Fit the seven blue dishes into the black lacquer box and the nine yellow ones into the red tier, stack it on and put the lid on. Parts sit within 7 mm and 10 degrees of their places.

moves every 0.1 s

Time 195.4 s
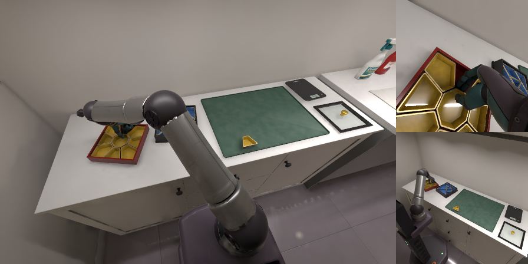C550 R406651373497598481516519597015t515532624i524562625m506561625r490541562l478540556e481562320

R505472500500502500500l500500502
R520460500500504500500r500500502
R538457499501507500500r500500502
R559466497501509500500l501500501
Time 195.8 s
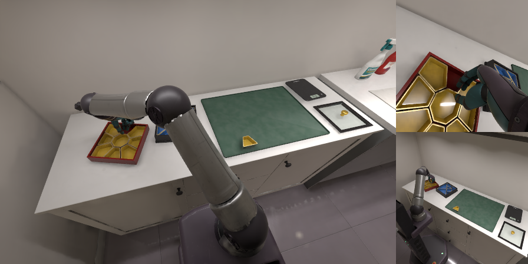C550 R411641374496598481519519596014t515532624i524562625m506561625r490541565l478540558e485556318

R575478494501510500500r500499501
R585491494500511500500
R589498495500511500500l500499501e548465480
R590502497500511499500e545470479
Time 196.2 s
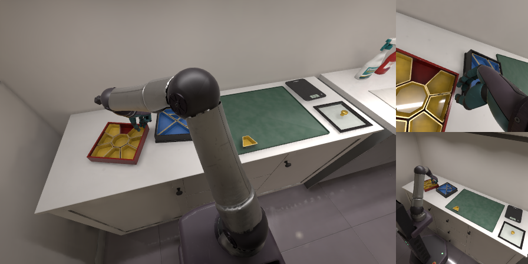C550 R435636373494598483530518594014t515532624i524562625m506561625r490540566l479540559e500542312

R589503497500511499500e542474478
R588503497501511499500e538478475
R588502496501512499500
R588500496501512499500
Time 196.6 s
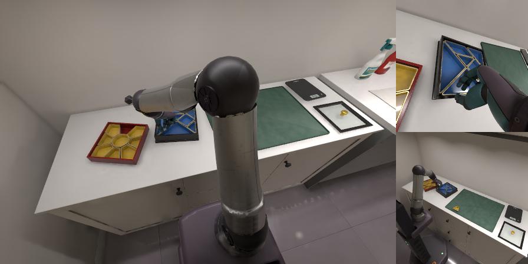C550 R462637372492598485541517589014t515532624i524562625m506561625r490540566l478539560e513534304

R588498495500512499500
R588498494500511500500
R588499493500511500500
R587501494501511499500
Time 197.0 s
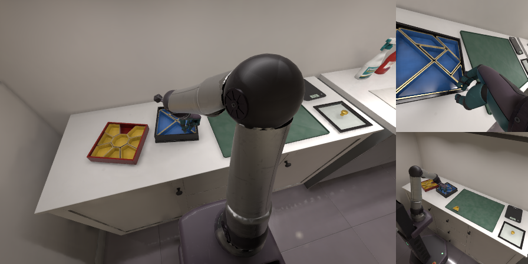C550 R490637371491599486552517583014t515532624i524562625m506561625r490540566l478539560e522530294

R585502496501511499500
R586501496501511499500
R588499496500511499500
R588499495500512499500
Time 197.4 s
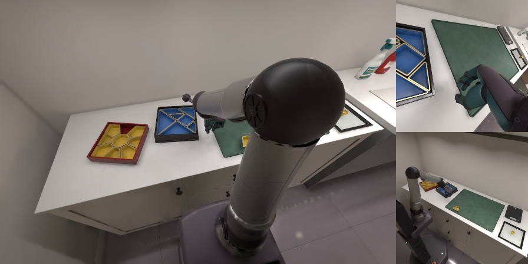C550 R517638371490599488562516577014t515532624i524562625m506561625r490540566l478539560e527528287

R588500494501512499500
R587503493501511499500
R585506492501511499500
R578508493501510499500
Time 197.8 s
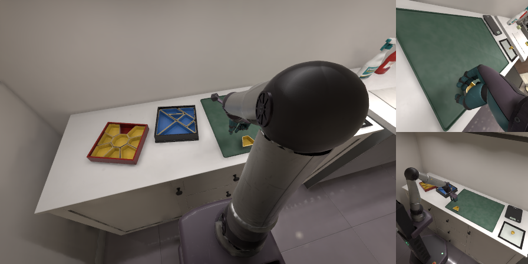C550 R544638370489599490571515568014t515532624i524562625m506561625r490540566l478539560e530527285

R569509494501509499500
R555508497501507499500
R541505499500505499500
R524502500
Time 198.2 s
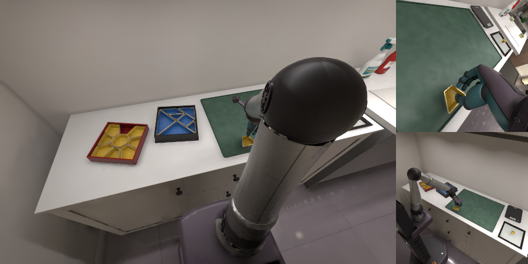C550 R563641369488599491577515562014t515532624i524562625m506561625r490540566l478539560e533528289

R512501499500502500500
hold
hold
hold
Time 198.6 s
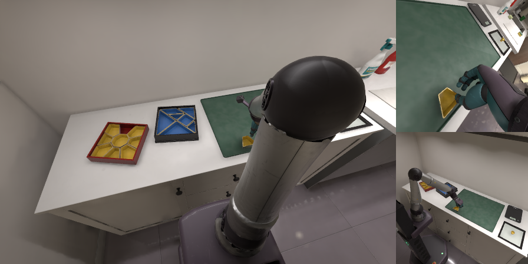C550 R566642369488599491578515561014t515532624i524562625m506561625r490540566l478539560e533528290

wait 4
R500500499
hold
hold
R500509500
R500517502
R499524502500499500500e504505520
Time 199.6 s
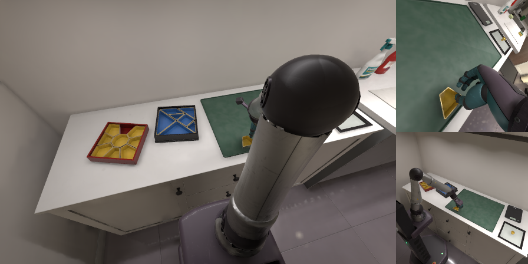C550 R566645369488599491578515561014t515532624i524562625m506561625r490540566l478539560e533529292

R499525501e504506521
R499524500
R499520499
R499514499
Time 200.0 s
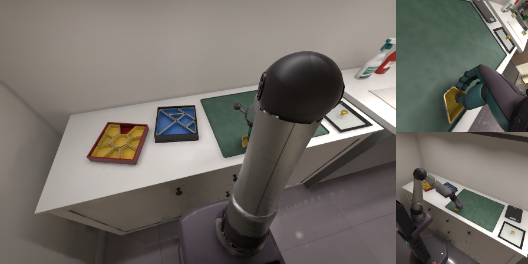C550 R565652369488599491577515562014t515532624i524562625m506561625r490540566l478539560e534531298

hold
hold
hold
hold
Rt500504500i500495500m500496500
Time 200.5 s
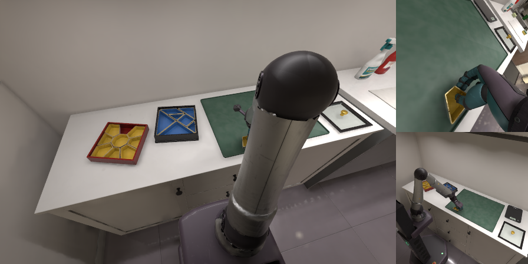C550 R565653369488599491577515562014t515532624i524561625m506561625r490540566l478539560e534531300

hold
Rt500504500i500495500m500496500
Rt500504500i500495500m500496500
Ri500495500m500496500
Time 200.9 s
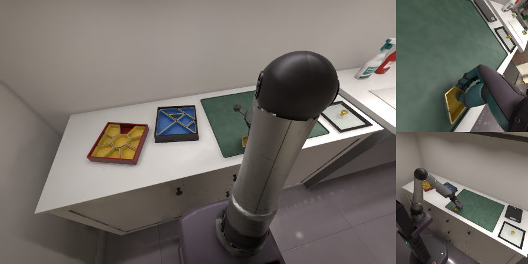C550 R565653369488599491577515562004t515537624i524555626m506556625r490540566l478539560e534531300

Rt500503500i500494500m500496500
Rt500504500m500496500
Rt500504499i499497499m500499499
Rt501513495i498494497m500496497r500500498l501501498
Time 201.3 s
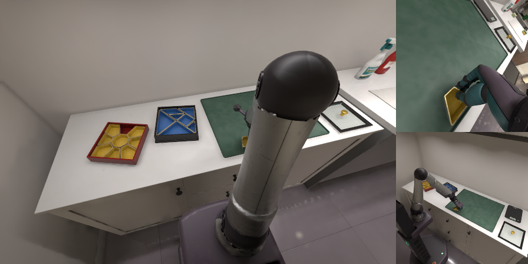C550 R565653369488599491577515562000t515538625i524552626m506553625r490540566l478539560e534531300

Rt502521491i497491495m499492495r500500497
R500498499t503521491i497490495m499491495l501501497
R500489499t503521491i497489495m499490495r500500497
R499478500500499500500r500500497l501500498
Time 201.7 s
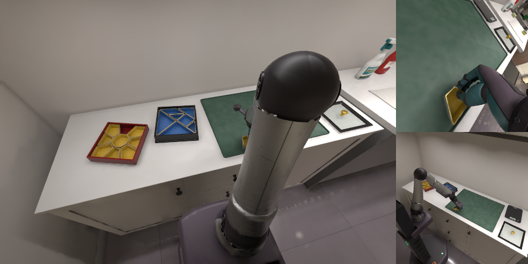C550 R565652369488599491578515561000t515540624i524552625m506553625r490540562l479540556e534531299

R495464500500493500500l500500498
R487455501500486500500r500500497l500500498
R469454503500477500500
R449461504500469500500r500501497l500501498
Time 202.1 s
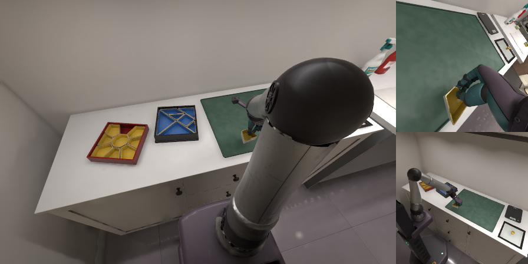C550 R560639370490599489567514573000t515540624i524552625m506553625r490540559l479540554e534528288

R431475505500464500500
R420487506500461500500
R415495505500460500500r500501498l500501498
R412498505500459501500
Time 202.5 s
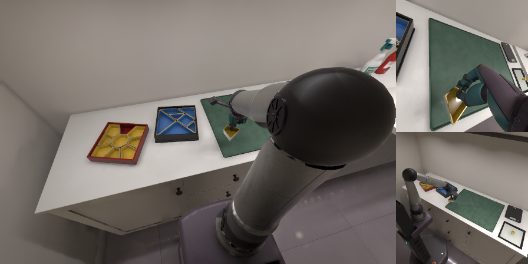C550 R535634372496599486531514594000t515540624i524552625m506553625r490541557l478541552e532527281

R412500503500459501500
R412501503500459501500r500502499
R412501505500459501500
R410500507500459501500
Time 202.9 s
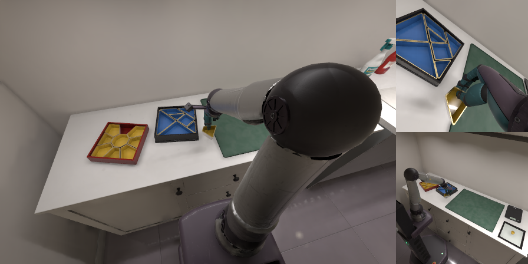C550 R508635373503599486487515598000t515540624i524552625m506553625r490543556l478542551e532527284

R410500507500459501500e504508537
R410499507500459501500e504511543
R412500506500460501500e504514549
R413500505500460501500
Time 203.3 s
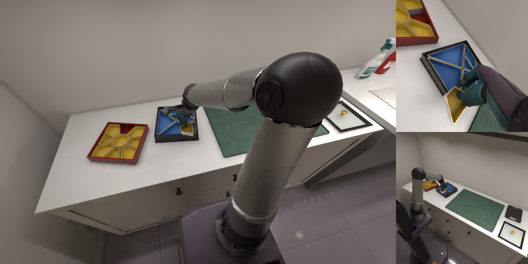C550 R480635375509599488446515582000t515540624i524552625m506553625r490543556l478542551e533530296

R414500506500460501500
R414500506500459501500
R415501504500459501500
R415502501500459501500
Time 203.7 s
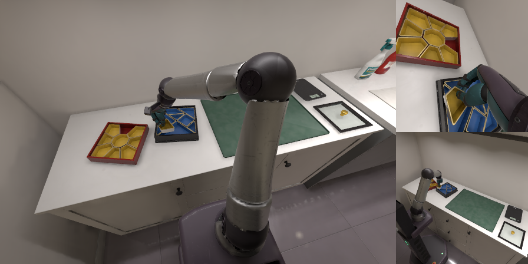C550 R452635377514599492415516550000t515540624i524552625m506553625r490543556l478542551e530538315

R415503501500460501500
R414502503500460501500
R413501505500461501500
R414500506500461501500
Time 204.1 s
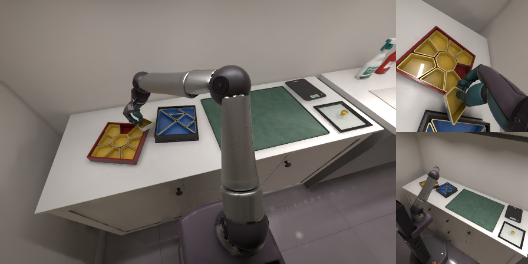C550 R425636378515599499402515509000t515540624i524552625m506553625r490543556l478542551e519553333

R422500505500465501500
R433500504500469501500
R448501502500476501500
R463502500500482501500
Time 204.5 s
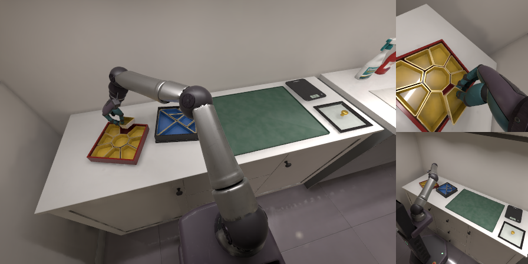C550 R403636379514599503404515476000t515540624i524552625m506553625r490543556l478542551e499572341

R479501499501489501500
R490500499
hold
R500499500
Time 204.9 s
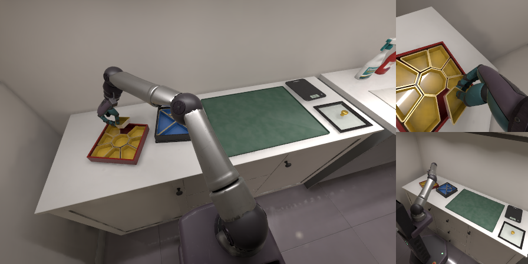C550 R399636380514599505406514469000t515540624i524552625m506553625r490543556l478542551e491578340

R501499499500500500500
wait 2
R503507500498502507500
R505515500496504512500
R507522501496504513500
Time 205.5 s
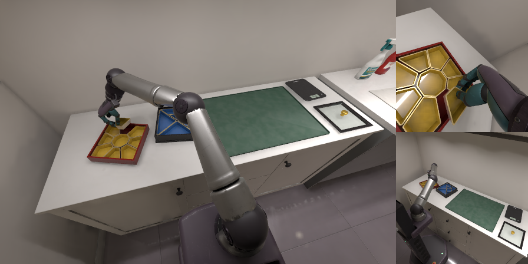C550 R399639380509600503405509470000t515540624i524552625m506553625r490543556l478542551e495578342

R506522499497503509500
R503520499
R501516498
R501510499
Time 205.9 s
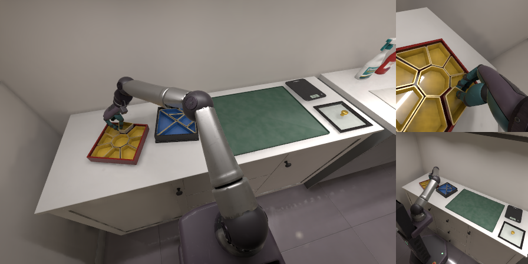C550 R400645380501600500404501473000t515540624i524552625m506553625r490543556l478542551e500580345

hold
hold
hold
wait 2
Rt502511496i499494498m500495498
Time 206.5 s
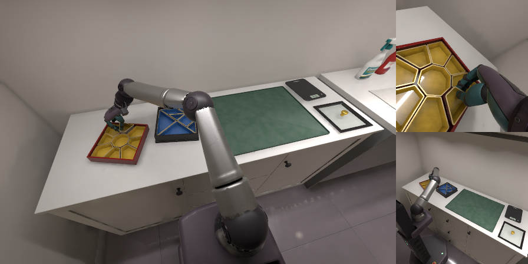C550 R400647380501600500404501473000t515540624i524552625m506553625r490543556l478542551e500581346

Rt500499500i500499500m500499500
Rt500498500i500502500m500502500
Rt500496500i500505500m500504500
Rt500491500i501513500m500512500r500499502l500499501
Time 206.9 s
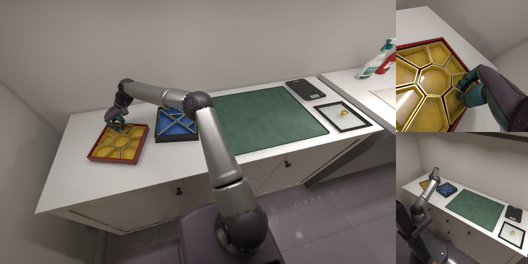C550 R400647380501600500404501473003t515536624i524554625m506555625r490543556l478542551e500581346

Rt500487500i501514499m500513500r500497503l500500503
Rt500491500i499512499r500499505l500499503
Rt500496500i499505500r500499503l501498506
Rr499501505
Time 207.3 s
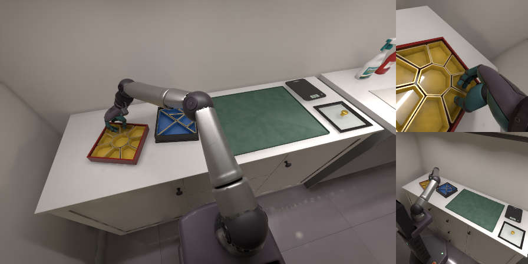C550 R400647380501600500404501473027t515526624i524568624m506567625r490541560l478540555e500581346

Rr500499505l500500503
R502492499r500499505l500500502
R503479499500501499500
R513470501501504496500
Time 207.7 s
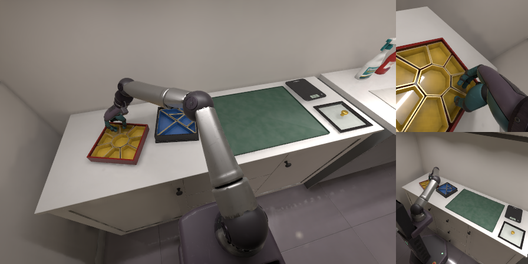C550 R400645380501600500404501473027t515526624i524568625m506568625r490540566l478539559e500580345

R529469502502507492500l501500501
R548477505503510488500e525466491
R564487509503513485500
R572496511502514484500
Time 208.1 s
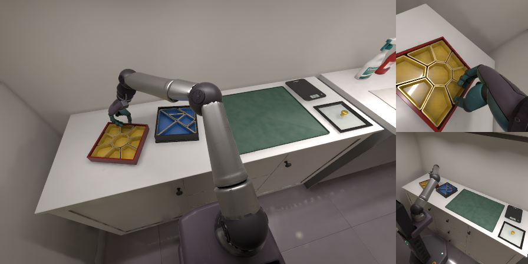C550 R412637381512599502402512482027t515526624i524568625m506568625r490540566l479539560e507569342

R575502512502515483500
R574505511501515483500
R572505509500514483500
R566504508500513485500
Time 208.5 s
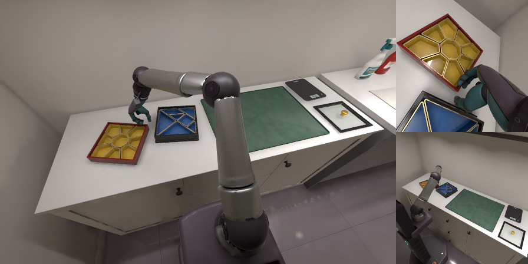C550 R436638385530595500405530499027t515526624i524568625m506568625r490540566l479539560e516560338

R557503506500511487500
R541502504500508491500
R525501502
hold
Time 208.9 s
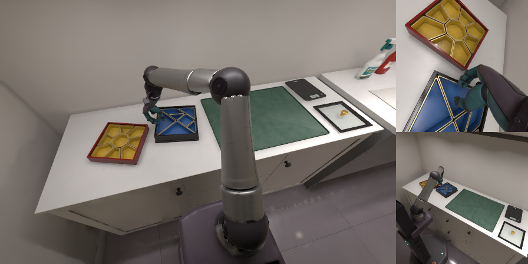C550 R451639387541591496409541508027t515526624i524568625m506568625r490540566l479539560e520555335

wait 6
R502499499
hold
hold
hold
hold
